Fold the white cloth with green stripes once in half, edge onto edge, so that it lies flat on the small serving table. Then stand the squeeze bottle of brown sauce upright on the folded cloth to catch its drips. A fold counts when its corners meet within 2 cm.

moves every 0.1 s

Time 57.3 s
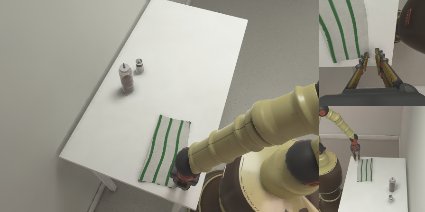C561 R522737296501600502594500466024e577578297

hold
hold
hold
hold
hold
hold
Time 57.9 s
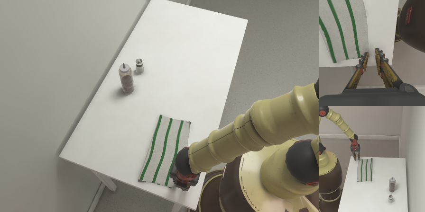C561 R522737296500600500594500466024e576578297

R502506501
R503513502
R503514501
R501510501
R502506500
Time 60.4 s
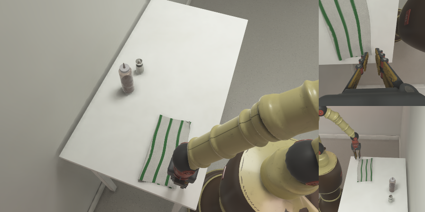C561 R519731297500600500594500466024e580576298

R495491516500500500540
R487484532500500500540
R479478545500501500540
R476477549500501500540
R476476551500500500540
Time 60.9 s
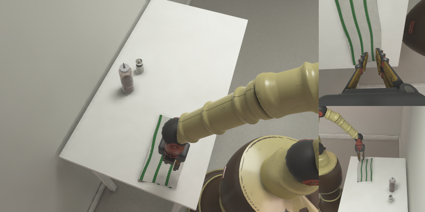C561 R511723315500600499594499465029e579575303

R476475552501500500540
R477475552501500500540
R476475552502500501540
R476476551501500500540
R476475552501500500540
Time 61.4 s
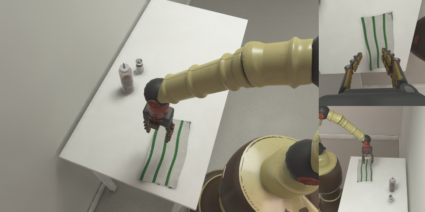C561 R499711340501600499594499465072e575575311

R476475552501500500533
R476475552
R477475551
R477476551
R477476550
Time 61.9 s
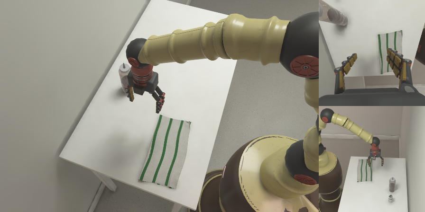C561 R486700365501600499594499465100e568578321

R477477550
R476478551
R476481552
R475486552
R475490552
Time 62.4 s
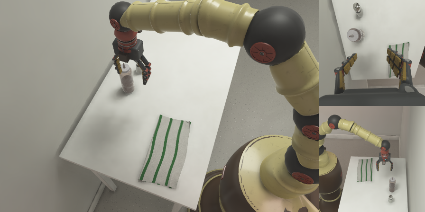C561 R473691391501600499594499465100e557586334

R476495550
R479497545
R484499535
R488498525
R494498512
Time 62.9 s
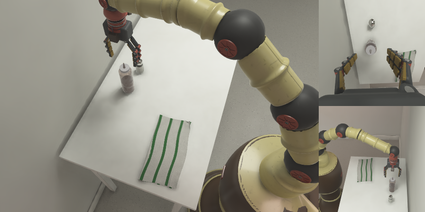C561 R464690411501600499594499465100e547599347

hold
R501498498
hold
hold
hold
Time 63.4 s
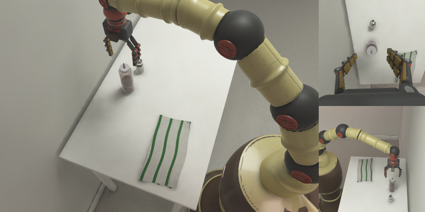C561 R464690411500600500594500465100e546599348

hold
R500498498
hold
hold
R501498498
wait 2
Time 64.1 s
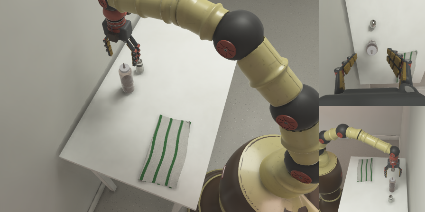C561 R464690411500600500594500465100e546599348

R501514497
R500531496
R500547495
R499550497
R501549498
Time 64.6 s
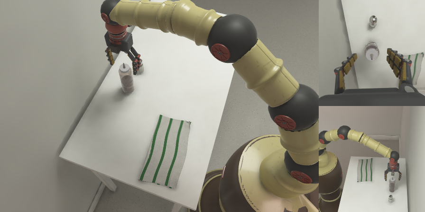C561 R463707410501600500594499465100e543604349

R502543499
R502531499
R502523498
R501511499
hold
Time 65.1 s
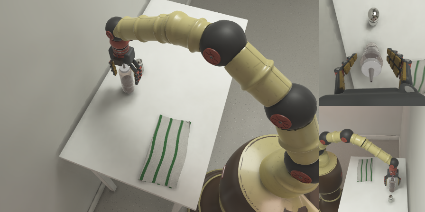C561 R464723410501600499594499465100e540610351

hold
R501498498501500500460
R501498498501500500460
R500498498500500500460
hold
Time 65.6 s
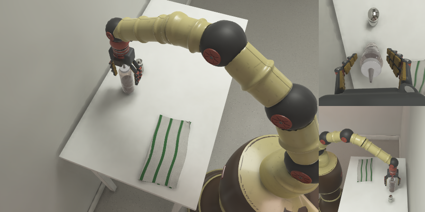C561 R464723410500600500594500465096e541609351

R501498499500500500460
R501498499500500500460
R501498499500500500465
hold
hold
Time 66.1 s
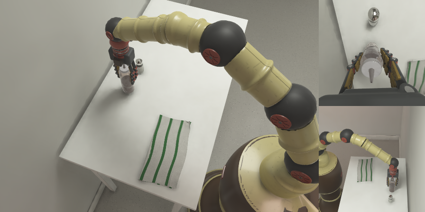C561 R464723410501600500594499465057e540610351

hold
hold
hold
hold
hold
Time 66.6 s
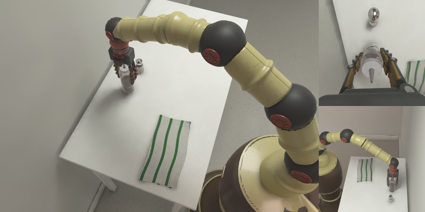C561 R464723410501600500594499465056e540610351

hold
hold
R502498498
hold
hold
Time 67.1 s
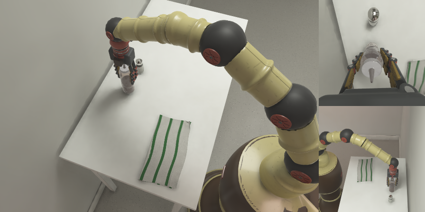C561 R464723410501600500594499465056e541609351

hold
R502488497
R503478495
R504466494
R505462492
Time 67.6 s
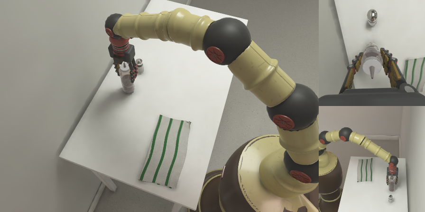C561 R465716408500600500594500465058e543606349

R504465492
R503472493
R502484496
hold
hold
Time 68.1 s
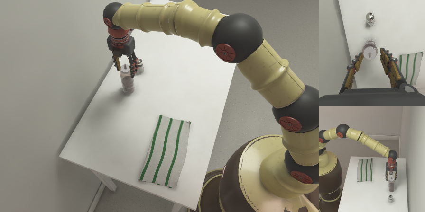C561 R465705406500600500594500465058e545600347

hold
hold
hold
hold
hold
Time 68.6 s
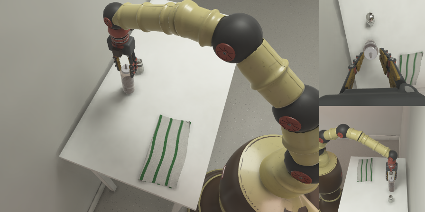C561 R466705406500600500594500465049e546600347

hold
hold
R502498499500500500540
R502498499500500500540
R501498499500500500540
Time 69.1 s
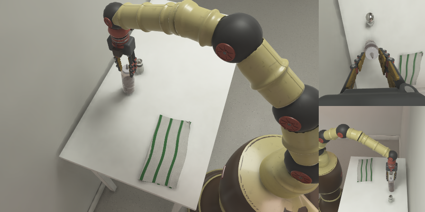C561 R466705406501600500594499465046e546600347

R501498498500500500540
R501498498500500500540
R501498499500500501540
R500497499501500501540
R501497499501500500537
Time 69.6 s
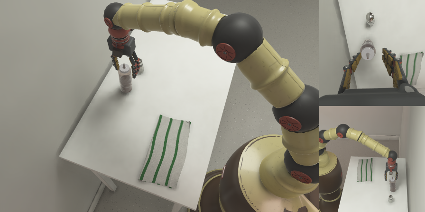C561 R466705406500600500594500465076e546600347

hold
hold
hold
hold
hold
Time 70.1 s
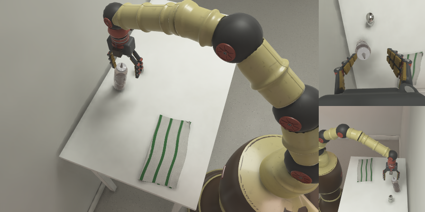C561 R466705406500600500594500465100e546600346

hold
R498499501
R495498504
R492498506
R492499507
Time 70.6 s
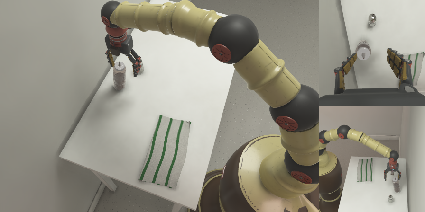C561 R463705408501600500594499465100e544602348

R492499506
R492498506
R492497506
R491498506500500501491
R489498505
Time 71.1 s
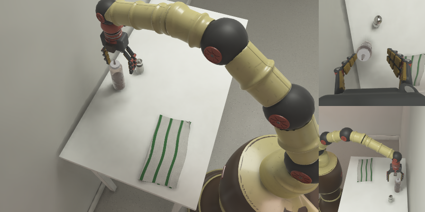C561 R458705412500600500594500465100e541607350

R486498506500500500483
R486498505
R489500504
R494499501
R499498499
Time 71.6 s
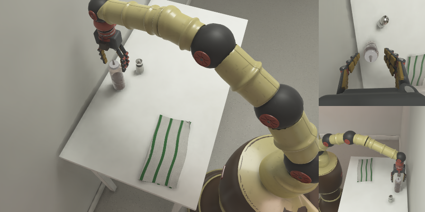C561 R453706415501600500594499465083e536614353

hold
hold
hold
hold
hold
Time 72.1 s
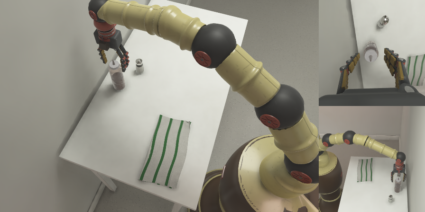C561 R453705415501600500594499465083e536614353

R501498499
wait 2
R501511500
R500525500
R500535500
R500532500
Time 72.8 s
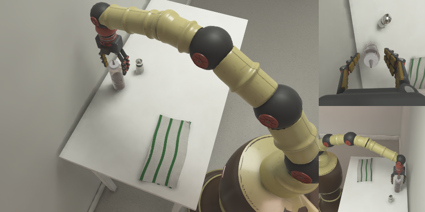C561 R452714415501600500594499465083e534617354

R501526499
R502518498
R502508498
hold
hold
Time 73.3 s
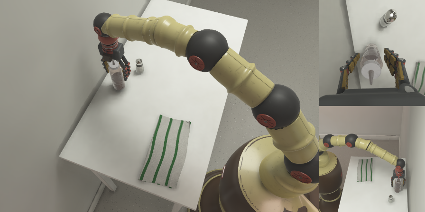C561 R453723415501600500594499465084e533620355

R501498498500500501462
hold
R501498499
hold
hold
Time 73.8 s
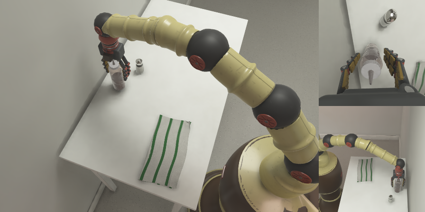C561 R453723415500600500594500465078e534620355

hold
hold
hold
R501498498
hold
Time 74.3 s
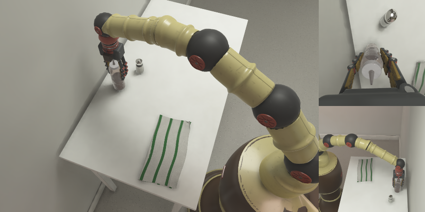C561 R452723415500600500594500465056e534620355

hold
hold
hold
hold
R502489497
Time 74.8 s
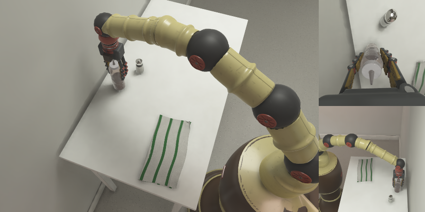C561 R452723415500600500594500465056e534620355

R503478495
R504466493
R506462492
R506464493
R504470494
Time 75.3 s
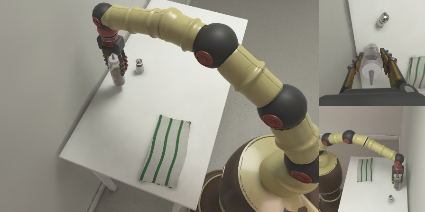C561 R454709413499600500594501465056e537612352

R502482496500500499500
hold
hold
hold
hold
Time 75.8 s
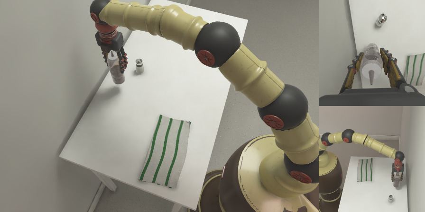C561 R454705412501600500594499465056e538611351

hold
hold
R501497498
hold
hold
